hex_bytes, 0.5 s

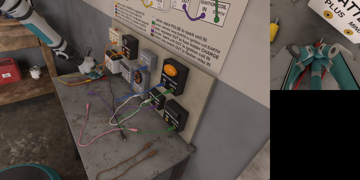R -185 536 875, 57 73 37, 32 21 -92, 6, tips 0 -12 146, 8 -3 144, 8 9 146, -4 10 145, -9 -5 145. Base. Camera 553, 3 59 80, 100 -5 0

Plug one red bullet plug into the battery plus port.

83A7D4780800800800FFF8008018048048068047FC8017FF80180F80B7F880180B800800800
